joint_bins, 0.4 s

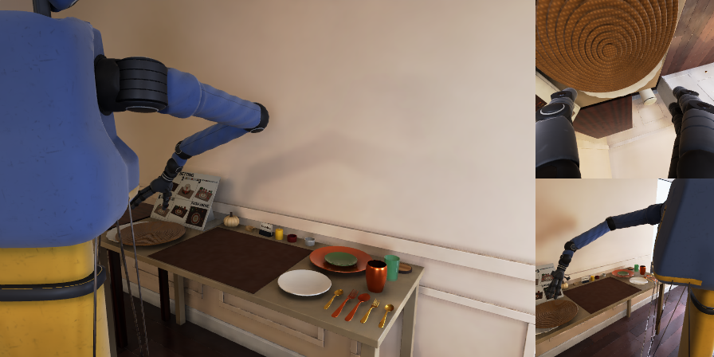R joints 78 36 -105 93 -33 0 12, 837 -10 158, 20 57 -80, -69 66 30, 152, tips 0 -92 177, 15 90 178, -15 90 178. Torso joints 868. Base. Camera -981 -546 676, 98 -3 -21, -3 -100 0

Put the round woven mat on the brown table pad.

137 113 112 123 130 119 131 255 128 128 128 128 128 128 128 128 128 127 128 128 128
